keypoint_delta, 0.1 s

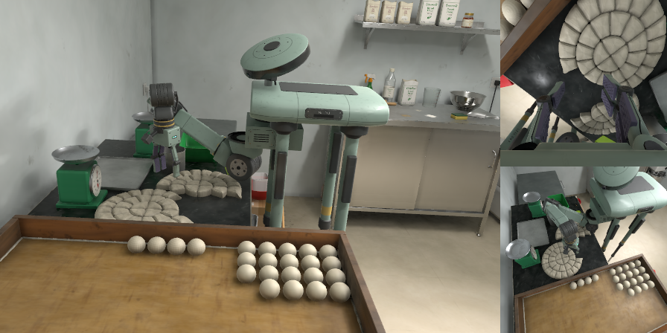R -237 525 1288, 5 100 7, -79 -1 61, 64. Base. Camera 717, 2 36 93, 100 -6 0

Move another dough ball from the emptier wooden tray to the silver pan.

R543501457506500517485500483
